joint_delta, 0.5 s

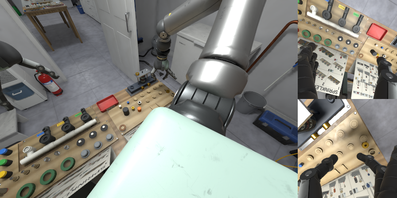R joints -1 126 -33 112 -46 22 -108, 340 -584 130, 1 1 -100, -78 -62 -1, 41, tips 0 -30 145, 23 99 132, 0 28 147, -23 103 129. L joints 133 -14 -121 57 -83 57 -118, 557 -67 363, 0 0 -100, 0 -100 0, 126, tips 0 76 145, 23 -74 147, 0 -74 147, -23 -74 147. Torso joints 730. Camera 95 -67 622, 33 -52 -79, -84 -54 0

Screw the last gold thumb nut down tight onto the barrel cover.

R525476342507594441328499t500500500i500504496r500500500 L500498498498500501499500
